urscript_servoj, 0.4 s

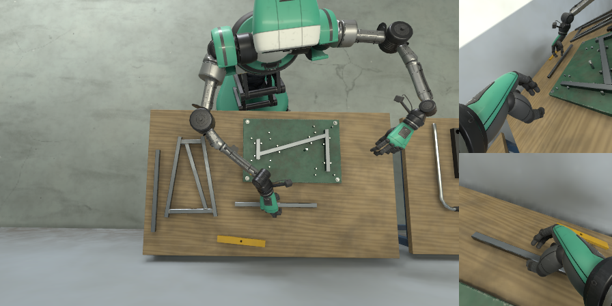R joints 100 30 -84 70 64 -50 67, 749 -84 58, 12 42 -90, 98 -20 4, 36, tips 15 22 124, 24 72 125, 6 72 125, -10 40 66, -22 39 60. L joints 113 81 -88 86 138 -58 -55, 584 357 169, 27 -33 -91, -58 70 -42, 36, tips 15 -21 124, 23 -72 126, 6 -73 126, -10 -41 66, -21 -40 59. Torso joints 148. Base. Camera 618 -287 1200, -12 3 -99, 19 98 0
servoj([1.7383, 0.5268, -1.4590, 1.2225, 1.1088, -0.8787, 1.1657]) # right
rq_move(160) # right
set_thumb([0.015, 0.022, 0.124]) # right
set_index([0.024, 0.072, 0.125]) # right
set_middle([0.006, 0.072, 0.125]) # right
set_ring([-0.010, 0.040, 0.066]) # right
set_little([-0.022, 0.039, 0.060]) # right
servoj([1.9669, 1.4054, -1.5390, 1.4999, 2.4136, -1.0075, -0.9670]) # left
rq_move(158) # left
set_thumb([0.015, -0.021, 0.124]) # left
set_index([0.023, -0.072, 0.126]) # left
set_middle([0.006, -0.073, 0.126]) # left
set_ring([-0.010, -0.041, 0.066]) # left
set_little([-0.021, -0.040, 0.059]) # left
set_torso([0.148])
set_base([0.000, 0.000, 0.0000])

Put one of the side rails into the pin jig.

servoj([1.7266, 0.5431, -1.4918, 1.2240, 1.0946, -0.8412, 1.2053]) # right
rq_move(161) # right
set_thumb([0.015, 0.021, 0.124]) # right
set_middle([0.006, 0.073, 0.125]) # right
set_little([-0.021, 0.039, 0.060]) # right
servoj([1.9644, 1.4046, -1.5404, 1.5000, 2.4126, -1.0052, -0.9712]) # left
rq_move(159) # left
set_little([-0.021, -0.039, 0.058]) # left
set_torso([0.149])
set_base([0.000, 0.000, 0.0003])
